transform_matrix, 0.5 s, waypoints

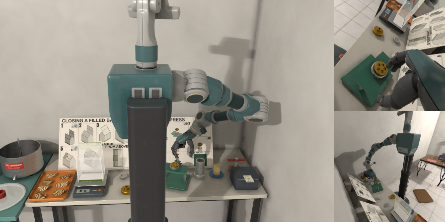R 386 -191 920, -9 -1 -100, 4 100 -2, 61, tips 15 9 124, 24 85 125, 6 85 126, -10 40 66, -21 39 60. Base. Camera -869 -4 1688, 92 -7 -38, -7 -100 2
matrix: -0.995 0.041 -0.091 0.386 0.042 0.999 -0.012 -0.191 0.090 -0.015 -0.996 0.920; gripper: 0.061; thumb: 0.015 0.009 0.124; index: 0.024 0.085 0.125; middle: 0.006 0.085 0.126; ring: -0.010 0.040 0.066; little: -0.021 0.039 0.060
base: 0.000 0.000 0.000

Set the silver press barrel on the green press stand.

matrix: -0.988 0.155 -0.001 0.414 0.155 0.988 -0.020 -0.291 -0.002 -0.020 -1.000 0.906; gripper: 0.062; thumb: 0.015 0.008 0.124
